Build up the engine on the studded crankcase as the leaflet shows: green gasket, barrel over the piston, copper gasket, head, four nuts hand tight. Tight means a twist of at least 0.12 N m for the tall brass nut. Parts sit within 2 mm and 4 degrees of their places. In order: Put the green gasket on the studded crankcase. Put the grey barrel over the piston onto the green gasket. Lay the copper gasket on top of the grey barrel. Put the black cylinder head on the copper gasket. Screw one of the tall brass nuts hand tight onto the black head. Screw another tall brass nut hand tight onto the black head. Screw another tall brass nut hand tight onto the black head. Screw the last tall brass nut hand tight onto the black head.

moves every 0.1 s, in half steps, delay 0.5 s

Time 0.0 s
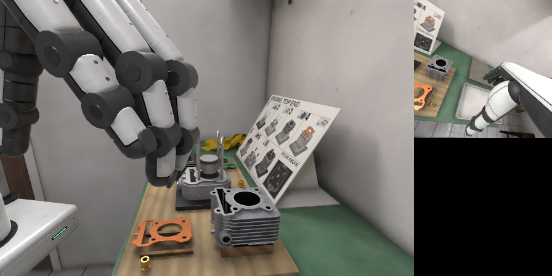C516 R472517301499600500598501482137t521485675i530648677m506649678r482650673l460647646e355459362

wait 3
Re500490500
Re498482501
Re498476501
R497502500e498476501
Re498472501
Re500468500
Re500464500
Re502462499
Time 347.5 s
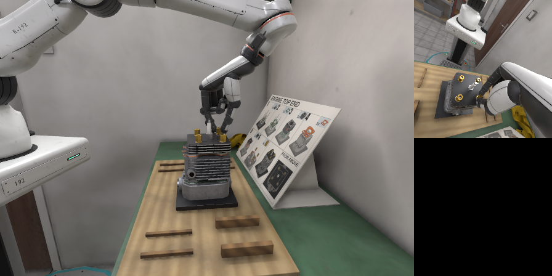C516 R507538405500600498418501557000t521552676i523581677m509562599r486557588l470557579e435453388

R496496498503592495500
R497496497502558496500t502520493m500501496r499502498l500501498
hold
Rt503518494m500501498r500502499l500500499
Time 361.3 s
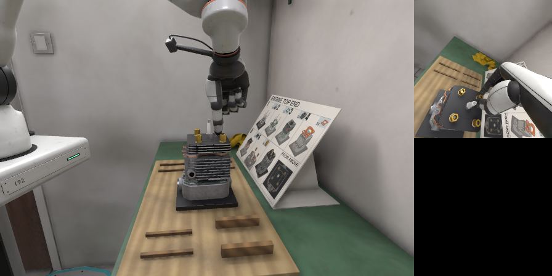C516 R507538405501600499511501599001t523551676i523582678m509564589r486560580l469559572e413432380

R497502500497404503500t499499500i499501500m500500503r500499503l500500504
R497502497497402503500t499498500i499501500m500498510r500498508l500498505
R497502497496404501500m500499507l501497509
R497502497496404501500i500501500m500497508r500499504l501498505
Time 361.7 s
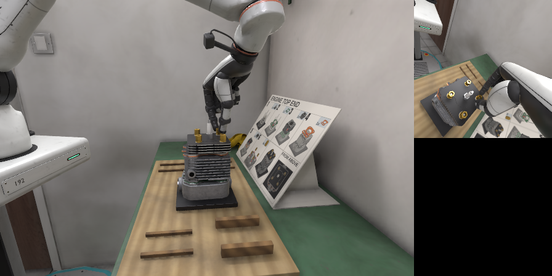C516 R507537405502600501438501579006t523548676i523585678m509564589r486559580l469559572e432448385

R496498498496412501500t499499500m500498506r500500503
R496498498496422501500r500500503l500500502
R496496498496454501500m500500503
Rm500501502r500500503l500500502
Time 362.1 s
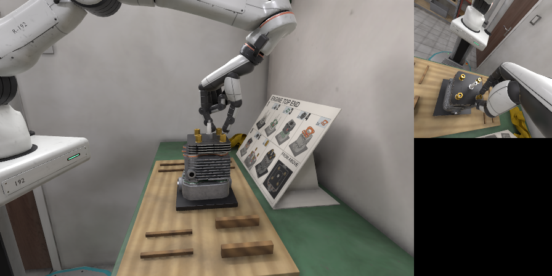C516 R507537405502600501403501526007t522547676i522587678m509563593r486558583l469559575e437457392

Rm500501502r500500503l501500502
Rr500500503
Rt500501500i500498500m499502502l501499502
R497500497t500503500i500496500
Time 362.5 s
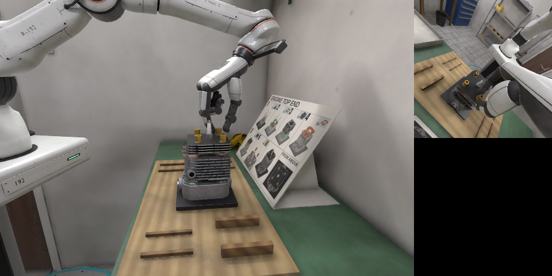C516 R507538405501600501408501462007t522545676i522588678m509560602r486557589l469556581e435456401

R497500497500502500500
R497500497500508500500i500496500
R497498497500518500500t500502500i500497500
R497498500502544499500t500502500
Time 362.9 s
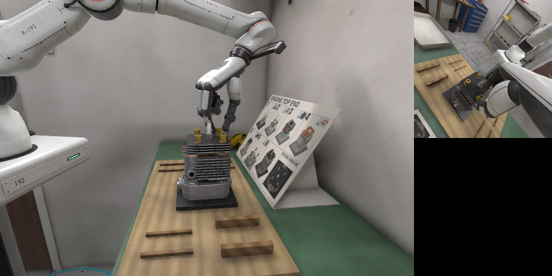C516 R507538405500600500411500455008t522545676i522588678m509560604r486557593l470556583e435455402

R497498500502570499500t500501500i500498499
R499500498502588499500t501510497i502488496m500500497r500500498l500500498
R497500500503598500500t502519493i504479492m500499495r500500496l501500496
R497498500504600499500t502524491i504475490m500500495r500500496l501501496
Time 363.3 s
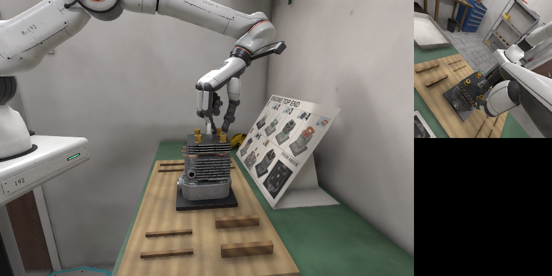C516 R507538405500600499409500459004t522548676i522584678m508562605r486557593l470555584e436456401

R497496500504600499500t502524491i504475490m500500495r500500496l501501496
R497496500504598499500t502524491i504475490m500500496r500500496l501501496
R500496500503598497500m500500496r500501496
R499494498503600497500t502524492i503478491m500500496r500501496l500501497
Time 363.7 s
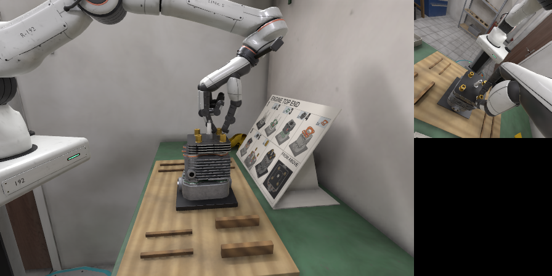C516 R507538405501600498401501512000t522551676i523582678m508562604r486557592l470555584e438458393

R499494498502600496500t502522492i503478491m500500496r500501496l500501497
R500496497502600496500t501521493i503480492m500500496r499501496l500501497
R500496497503592495500t501519493i503482493m500500496r499501496l500501497
R499496496500558494500t501518494i503483494m500500496r499501497
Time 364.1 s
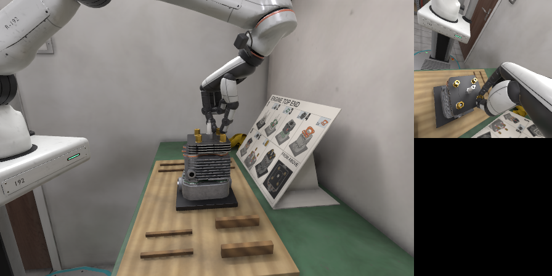C516 R507538405500600498436501577000t522551675i524580677m509562598r486557587l470557578e430447384

R499496498500520494500t501517494i503484494m500501496r500502498l500501498
R499496498l500501499
Rt500516495r500502499
R499496498499496498500t500512496i502487496
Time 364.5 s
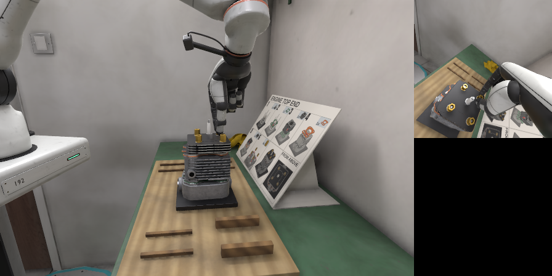C516 R507538405499600499505501600000t523551676i523580677m509563593r486558582l470558574e414432380

R499496498499486498500t500504499i500496499r499500500
R499496498500468500500t500499500i500501500m500500501r500499500
R498496501500440500500t500498500
R498498501498414501500t500498500i500501500
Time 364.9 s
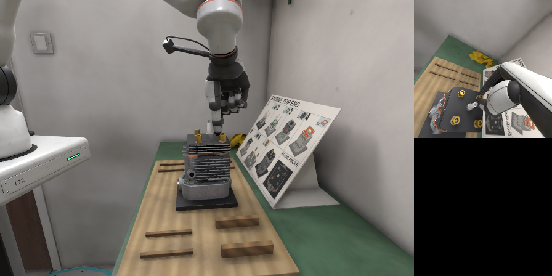C516 R507538405501600500522500597000t523551675i523581677m509564589r486560580l469559572e411430380

R497500500498404501500t500498500i500502500
R496502498500400503500
R496502498498402504500
R496502498497400503500
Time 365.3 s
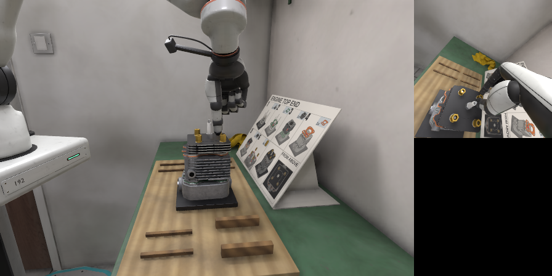C516 R507538405501600500505500600002t523550676i523583678m509564589r486560580l469560572e417434380

R497502497497400503500t499499500i499502500m500500503r500498503l501497503
R497502497497404503500i499503500m500496506r500498508l500498504
R499502498496402501500t498498501m500498506l501497508
R497502497496404501500m500497507
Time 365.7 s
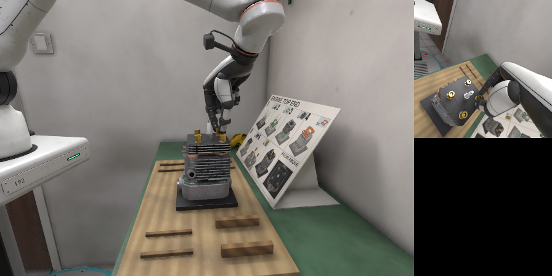C516 R507537405502600500447501585006t523547676i523584678m509564590r486559580l469560572e428444383

R496500498496410501500i499501500m500501509r500500503l501499503
R496498498496422501500r500500503l500500502
R496496498497454500500m500502505r500500503l500500502
R497496497497484500500m500501502r500500503l501500502
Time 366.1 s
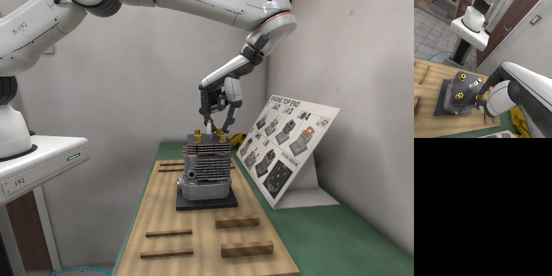C516 R507538405501600501404501526007t523547676i523586678m509563593r486558583l469557575e438457392

Rr500500503l501500503
Rr500500503
Rt500503500i500498500
Rt500506500i501496500
